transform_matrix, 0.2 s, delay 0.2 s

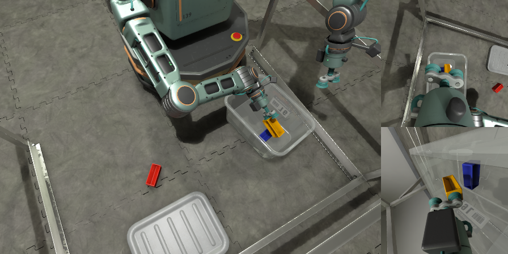R 522 119 151, 84 20 -50, -49 -10 -86, 0. L 570 197 395, 45 -5 -89, -2 -100 5, 40. Camera 734 -373 965, -36 20 -91, 47 88 1
right matrix: 0.226 -0.494 0.840 0.522 -0.974 -0.105 0.200 0.119 -0.011 -0.863 -0.505 0.151; gripper: 0.000
left matrix: 0.894 -0.016 0.447 0.570 0.007 -0.999 -0.050 0.197 0.448 0.048 -0.893 0.395; gripper: 0.040

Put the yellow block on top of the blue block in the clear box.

right matrix: 0.217 -0.466 0.858 0.522 -0.976 -0.101 0.192 0.121 -0.003 -0.879 -0.477 0.139
left matrix: 0.894 -0.016 0.447 0.570 0.007 -0.999 -0.050 0.197 0.448 0.047 -0.893 0.395
